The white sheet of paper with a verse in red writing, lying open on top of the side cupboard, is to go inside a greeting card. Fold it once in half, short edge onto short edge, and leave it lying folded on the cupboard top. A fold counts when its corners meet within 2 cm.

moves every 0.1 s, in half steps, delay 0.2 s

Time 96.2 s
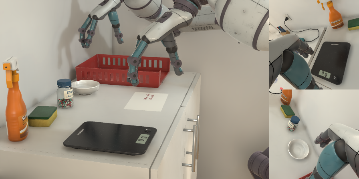C517 R469571631500600500413500451119t521486652i530630654m506630655e541569733 L512570507500600500587500550119t522514652i530370654m506370654e623557457

hold
Rt509505502i500504498m500501500
Rt546532501i502518492m500511498
Rt571569484i504529484m500528494
Rt562599459i506535476m500542485
Rt514606442i506531473m501544475
Rt479577454i504520481m501525483
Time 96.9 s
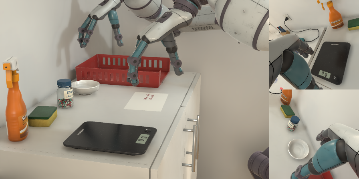C517 R469571631500600500413500451108t568516653i532647646m506643653e541569733 L512570507500600500587500550119t522514652i530370654m506370654e623557457

Rm501513489
Rt485512495i501505494m500506494
Rt493504499
Rt499500500 Lt508495502i500496499m500499500
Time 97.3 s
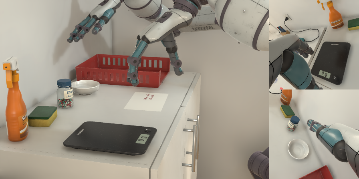C517 R469571631500600500413500451034t580624593i537673625m506685630e541569733 L512570507500600500587500550119t522514652i530370654m506370654e623557457

Lt545468501i502482492m500489498
Rt499500500i500504495 Lt571431484i504470484m500472494
Rt498501500 Lt562401459i506464475m500451479
Lt514394442i506470474m501456475
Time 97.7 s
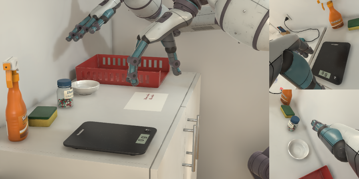C517 R469571631500600500413500451035t574627592i537675623m506689626e541569733 L512570507500600500587500550119t537506654i530365652m506367654e623557457

Ri500502497 Lt480423453m501478485
Lt472460476m500490491
Lt487489495m500495495
Lt493497500
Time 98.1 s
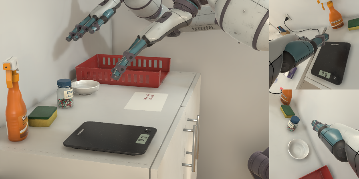C517 R469571631500600500413500451035t573628592i537676621m506689626e541569733 L512570507500600500587500550043t590386599i537329627m506316631e623557457

R502498496495510496500 L503502501500504500500
R508494490489528491500 L509506499498508501500i500496495m500499499
R514490481482550483500 L515510497498514501500t499499499
R520486472473570477500 L521514496498522501500t499499499
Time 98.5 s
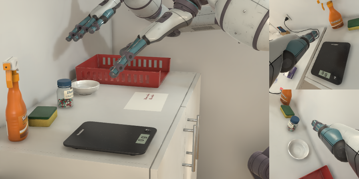C517 R469571630501600499412500453034t573628592i537675623m506689626e541569733 L513570507500600500587500549034t575374593i537327625m506311626e623557457

R523486470468582473500 L523516494497526502500t500499499
R526486471467586472500 L523516494496526501500i501496495
R528488474468586471500 L524516496497526499500
R528490474470584470500e473514460 L524516496498524501500t501500500
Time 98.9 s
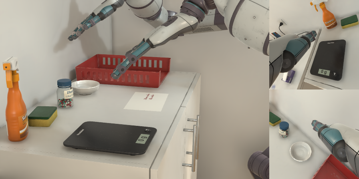C517 R473568625510597478401509496034t573628592i537675623m506689626e538572728 L516572506499600498593502536033t573372592i537326624m506310626e629560454

R528492477471582471500e481482482 L524516496498524501500i500496495
R530492477471582471500e488454501 L523516494498524501500t501500500
R532494483471582471500e494436513 L524516496498526501500
R536496485470584470500e498432516 L524516496497526502500i500498497
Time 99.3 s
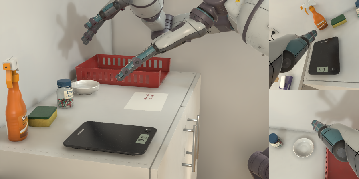C517 R479566618507586450419534547034t573628592i537675623m506689626e533573722 L521576505498600495598503519035t575373592i537325623m506310626e637562451

R534500489472586468500e499434513 L524518496497526502500t497499500
R534500489473588470500e496450505 L523516494498524501500
R535502491473588470500e497462502 L526518495497524499500i501496495
R537504490473588470500e494476494 L526516495497526499500i501496495
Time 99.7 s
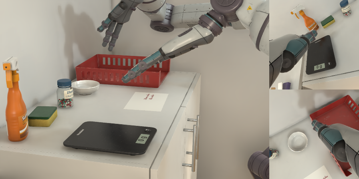C517 R485564614487573433467560573034t573628592i537675623m506689626e533560725 L526579504495600493600505500034t574373592i537325623m506310626e645564449

R535504491473588470500 L524516496498526501500
R536504493476588471500 L523518494498526501500i500498497
R534504494477588472500 L523518494498526501500
R533504495479588473500 L523516494497526502500
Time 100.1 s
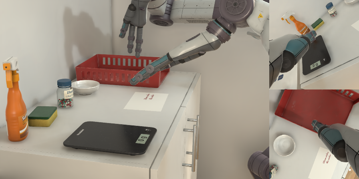C517 R491564613458565437526575561034t573628592i537675623m506689626e532555725 L531582504494599492598505481034t572372592i538324622m506310626e653566447

R531504496481590475500 L526516495496526501500i501496496e532498493
R531504499482592476500e492498488 L526516495497526499500
R533504502481592479500e498496497 L521516496497526499500
R532504508483592482500e500496500 L521516496498524501500i500500499
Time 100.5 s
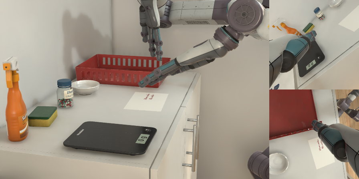C517 R497565613436567462566573517034t573628592i537675623m506689626e530556722 L536586502491599491593505463034t572372592i537324622m506310626e660567445

R532508515486594483500e501498502 L519516497498524501500i500501501
R533512524488594486500e507494510 L519516497497526499500
R534518533489594491500 L515514497497526499500
R531522542491596497500 L513512498497526502500
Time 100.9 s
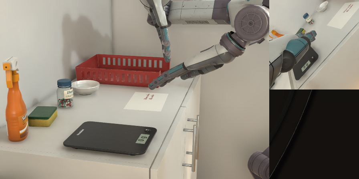C517 R503566616432573500568563462034t573628592i537675623m506689626e529556721 L540589502488599490584505447035t572372592i538323619m506310626e665567445

R526526550493596500500 L515514497498524501500
R518530555493596504500 L518518495497522499500
R513548552496580508500 L520530494497516499500
R514576539497550507500 L521550496
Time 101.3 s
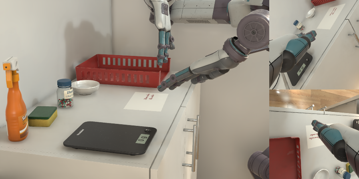C517 R510571626448577537528557423034t573628592i537675623m506689626e533555726 L543592501485598490573504432035t572372592i538323620m506310626e668569445

R515588526498522504500e539506544 L518560498
R512580514498506501500e531502532 L509552499
R506556506 L502534499
R503528501 L500516500500502500500
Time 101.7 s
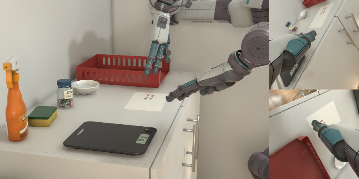C517 R513584635464576554492556417034t573628592i537675623m506689626e540556734 L547601500484598490568503426035t572372592i538323620m506310626e673572445

L500506500
L500500500500500500500
hold
hold
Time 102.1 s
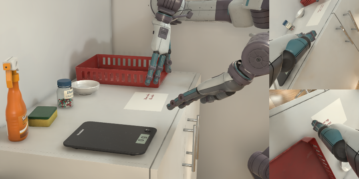C517 R514592636463576554492556417034t573628592i537675623m506689626e542556736 L547605500484598491567503426035t572372592i538323620m506310626e674573445

R500506500
R499520498
R499532496
R498536494
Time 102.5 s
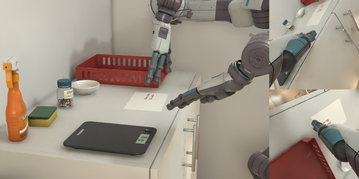C517 R514592636463576554493555417034t573628592i537675623m506689626e542556737 L547605500485598490567503426035t572372592i538323620m506310626e674573445

R498530494
R498518497
hold
R500502500500500500500
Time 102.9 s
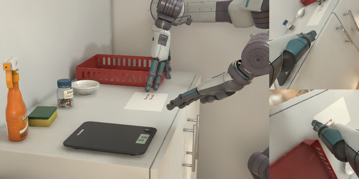C517 R514599635464576554493556417034t573628592i537675623m506689626e542558736 L547605500485598490567503426035t572372592i538323620m506310626e674573445

hold
hold
hold
hold
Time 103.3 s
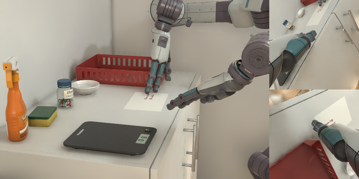C517 R514600635464576554493556417034t573628592i537675623m506689626e542559736 L547605500485598490567503426035t572372592i538323620m506310626e674573445

R500502500
hold
R500504500
hold
hold
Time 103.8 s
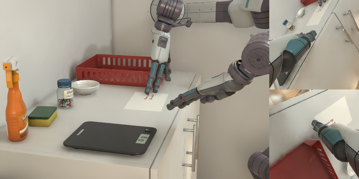C517 R514600635464576554493556417034t573628592i537675623m506689626e542559736 L547605500485598490567503426035t572372592i538323620m506310626e674573445

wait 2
R500502500
hold
R500504500
hold
Ri501504495
Ri501504494
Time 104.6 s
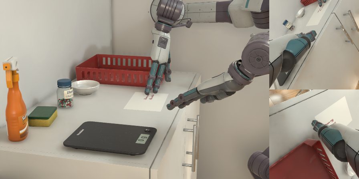C517 R514600635464576554493555417034t573628592i537675623m506689626e543559737 L547605500485598490567503426035t572372592i538323620m506310626e674573445

Ri501505493
Ri501503495
Ri501502497m501500499
R499504498502498499500
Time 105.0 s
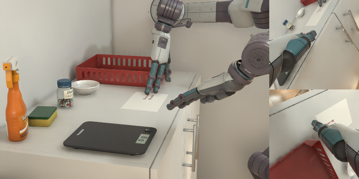C517 R514601635464576553493555417034t573628592i537676621m506689626e543559737 L547605500485598490567503426035t572372592i538323620m506310626e674573445

R496506493498494497500
R490508485495486496500i501504495
R482510476491478494500i501503495m501501500 L500500500
R476512468487472492500i501503495
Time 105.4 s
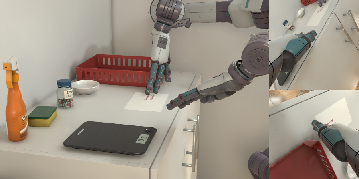C517 R513601634463578551496553416034t573628592i537675623m506689625e543559737 L547605500485598490567503426035t572372592i538323620m506310626e674573445

R473510463486470490500i500501497m501500501
R472510458486470490500
R473514453483470490500i500500499m500499501
R474520450483470490500i500500499
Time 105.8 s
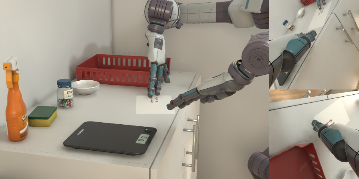C517 R508603626459584536516545412034t573628592i537675623m507690625e543560737 L547605500485598490567503426035t572372592i538323620m506310626e674573445

R474522447485470488500i500500499m499500500
R475522445487472487500i501505494
R476522439487472487500i501506493
R474516440488472486500i501506492
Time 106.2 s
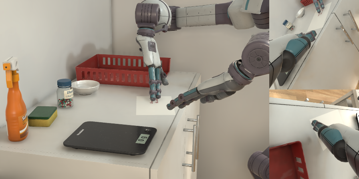C517 R503607615461590518538533414032t573628592i537672626m506690626e540564733 L547605500485598490567503426035t572372592i538323620m506310626e674573445

R478506450491476489500i501505493
R485504464493484493500i500501498
R493504483498492497500i500500499
hold
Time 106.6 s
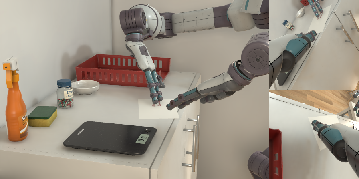C517 R498610603467594504555523420034t573628592i538676622m506690626e534571724 L547606500485598490567503426035t572372592i538323620m506310626e674573445

Ri500500499
Ri500505494
R504496502500502500500i501505494
R516486516499514503500 L500500500
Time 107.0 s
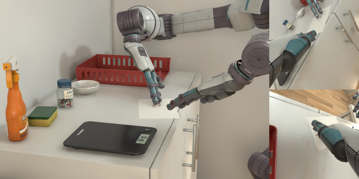C517 R498611602468595503557522421032t573628592i537672626m506690626e533572721 L547605500485598490568503426035t572372592i538323620m506310626e674573445

R526478531501526504500
R528480539501532504500i500503496
R529486536502532503500
R528490534504532502500
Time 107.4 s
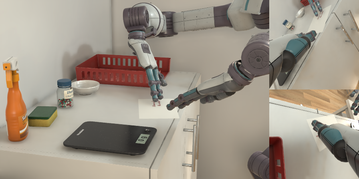C517 R501608606467594507547523415034t573628592i538674624m506690626e535569726 L547605500485598490567503426035t572372592i538323620m506310626e674573445

R528492534505532504500
R527492537503532505500
R529494536502532503500
R531498532504532502500
